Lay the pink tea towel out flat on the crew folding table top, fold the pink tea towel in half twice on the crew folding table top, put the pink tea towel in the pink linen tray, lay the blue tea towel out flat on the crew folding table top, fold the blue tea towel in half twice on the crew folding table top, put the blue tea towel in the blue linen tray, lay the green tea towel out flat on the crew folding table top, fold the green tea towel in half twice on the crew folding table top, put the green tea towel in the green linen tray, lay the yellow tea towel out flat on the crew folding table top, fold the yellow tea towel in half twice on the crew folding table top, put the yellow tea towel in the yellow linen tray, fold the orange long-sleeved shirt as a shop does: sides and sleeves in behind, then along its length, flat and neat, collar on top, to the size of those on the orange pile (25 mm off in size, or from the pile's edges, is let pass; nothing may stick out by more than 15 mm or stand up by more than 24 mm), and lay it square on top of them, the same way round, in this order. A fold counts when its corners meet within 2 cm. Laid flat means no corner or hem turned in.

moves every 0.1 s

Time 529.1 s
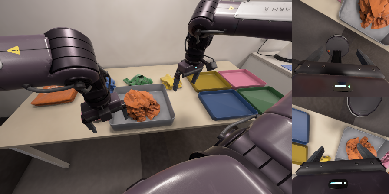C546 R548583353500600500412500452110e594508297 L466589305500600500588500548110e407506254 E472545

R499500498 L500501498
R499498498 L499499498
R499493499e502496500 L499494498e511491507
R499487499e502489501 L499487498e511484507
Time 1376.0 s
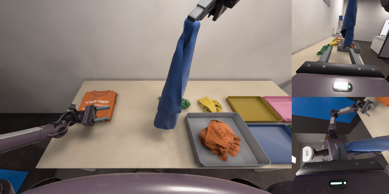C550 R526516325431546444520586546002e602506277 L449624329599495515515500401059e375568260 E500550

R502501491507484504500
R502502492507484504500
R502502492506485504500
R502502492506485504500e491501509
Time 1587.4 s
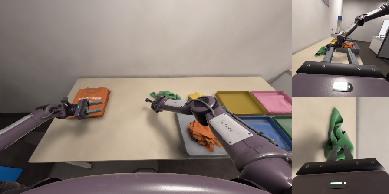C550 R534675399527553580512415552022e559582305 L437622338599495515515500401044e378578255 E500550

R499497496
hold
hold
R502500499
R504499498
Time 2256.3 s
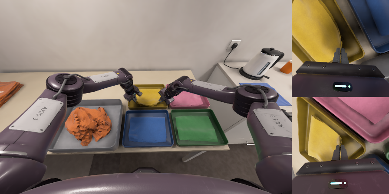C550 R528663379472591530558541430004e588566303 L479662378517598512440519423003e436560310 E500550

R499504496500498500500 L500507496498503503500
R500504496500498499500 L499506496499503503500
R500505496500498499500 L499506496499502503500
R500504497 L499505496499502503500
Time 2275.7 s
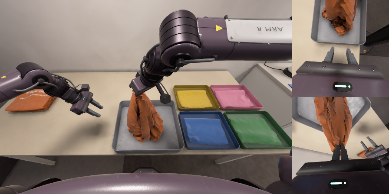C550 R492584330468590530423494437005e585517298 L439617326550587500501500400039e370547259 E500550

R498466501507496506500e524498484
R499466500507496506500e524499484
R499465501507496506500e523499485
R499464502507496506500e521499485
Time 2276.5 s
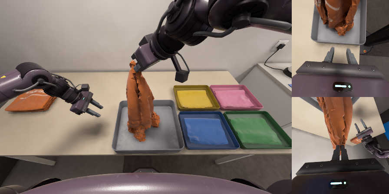C550 R492551332449575543432495427005e596513288 L439617326550586500501500400039e370547259 E500550

R499464500505497505500e515501487
R499463500505497505500e514501487
R499462500506497505500
R500463500506497505500
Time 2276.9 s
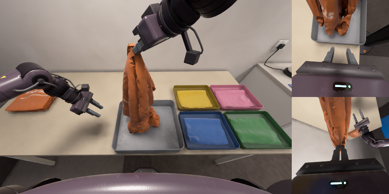C550 R492535332442567546435496424005e599511284 L439617326550587500501500400039e369547259 E500550

R500463500506497505500
R500464500506497505500
R499464501506497505500
R499465501506497505500e509500490
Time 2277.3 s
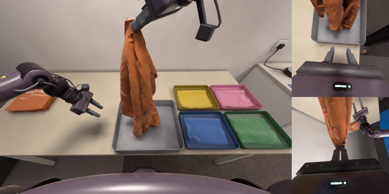C550 R493519333435559548439498421005e600510281 L439617326550587500501500400039e369547259 E500550

R498465501506497505500e508499490
R498468500505497504500
R499476499503498503500
R499485499502499502500
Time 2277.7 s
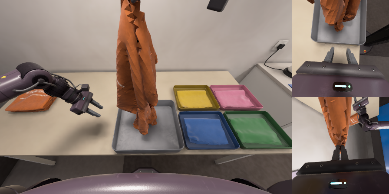C550 R493506334430552549442500418005e600507279 L439617326550587500501500400039e369547259 E500550

hold
R498498499501500501500
hold
hold
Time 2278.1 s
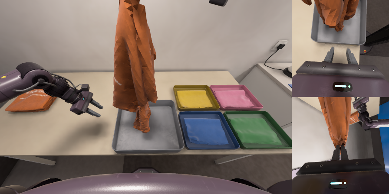C550 R493504334429550549443500418005e600507279 L439617326550587500501500400039e369547259 E500550

hold
hold
R498500498
hold
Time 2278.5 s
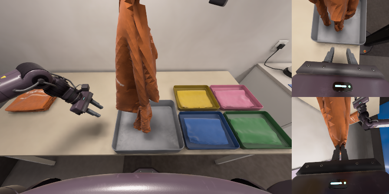C550 R493504334429550550443500418005e600507279 L439617326550587500501500400039e369547259 E500550

hold
hold
hold
R498499498
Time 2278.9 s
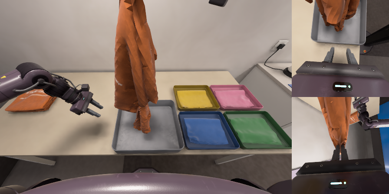C550 R493504334429550550443500418005e600507279 L439617326550587500501500400039e369547259 E500550

R498496498e507501496 L499497499e501497505
R498490498e507495496 L499491499e501491505
R499484498e508489497 L498485498e502483505
R499479498e507484497 L498480498e502478505
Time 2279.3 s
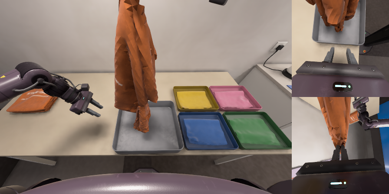C550 R493504334429550550443500418005e600506279 L439617326550586500501500400039e369546259 E500550

R499474498e506482497 L499476499e502477505
R498473498e505482497 L499475499e502477505
R498477499e506484497 L499478499e502478505
R498482499e507486498 L499482499e502480505
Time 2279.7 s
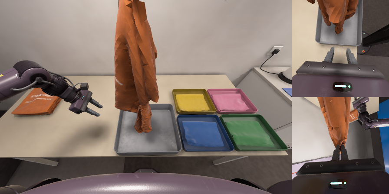C550 R493502334429550550443500418005e600506279 L439615326550587500501500400039e369547259 E500550

R498480499e507485498 L499480499e502479505
R498478498e507484497 L499479499e502478505
R498479498e507485497 L499480499e502478505
R498480498e508486497 L498482499e502479505
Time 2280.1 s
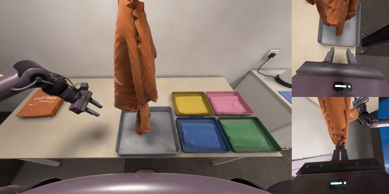C550 R493502334429550549443500418005e599506279 L439615326550587500501500400039e369547259 E500550

R499481498e508486497 L498482499e502480506
R499480498e508486497 L498481499e502479505
R498481499e508486498 L499482499e502479505
R498481499e508486498 L499482499e502479506
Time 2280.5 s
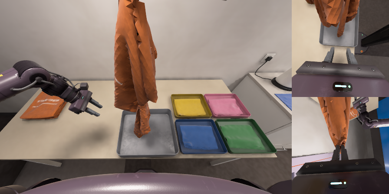C550 R493502334429550550443500418005e600505279 L439615326550587500501500400039e369546259 E500550

R498484498e509487497 L499485498e502479506
R498488498e510491497 L498490499e502483506
L498496499
hold
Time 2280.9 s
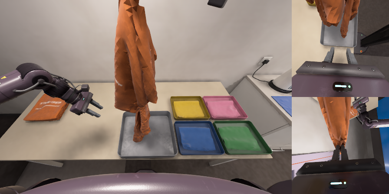C550 R493505334429550549443500418005e600507279 L439618326550587500501500400039e369548259 E500550

hold
hold
hold
L499500498
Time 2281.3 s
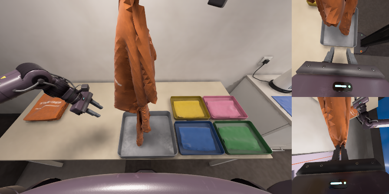C550 R493505334429550549443500418005e600507279 L439617326550587500501500400039e369547259 E500550

hold
hold
hold
hold
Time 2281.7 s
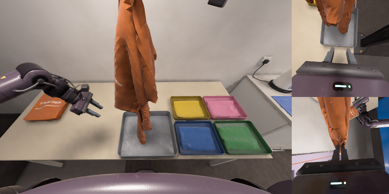C550 R493505334429550550443500418005e600507279 L439617326550587500501500400039e369547259 E500550

hold
hold
hold
hold
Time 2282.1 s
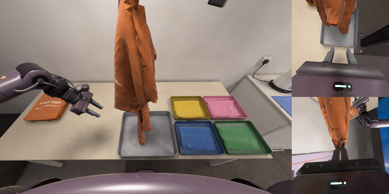C550 R493505334429550549443500418005e600507279 L439617326550587500501500400039e369547259 E500550

hold
hold
hold
hold
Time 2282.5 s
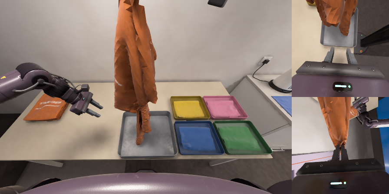C550 R493505334429550550443500418005e600507279 L439617326550587500501500400039e369547259 E500550

hold
hold
hold
hold
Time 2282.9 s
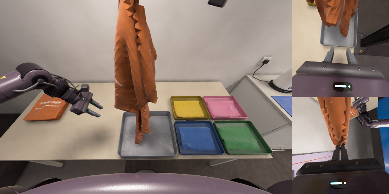C550 R493505334429550550443500418005e600507279 L439617326550587500501500400039e369547259 E500550

hold
hold
hold
hold
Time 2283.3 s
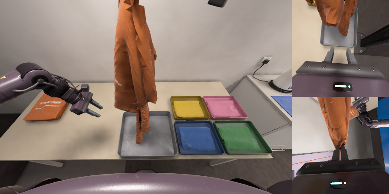C550 R493504334429550550443500418005e600507279 L439617326550587500501500400039e369547259 E500550

hold
hold
hold
hold
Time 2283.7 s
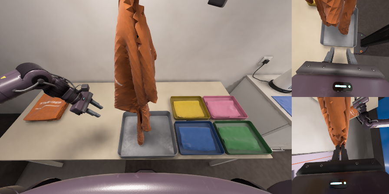C550 R493504334429550550443500418005e600507279 L439617326550587500501500400039e369547259 E500550

hold
hold
hold
hold
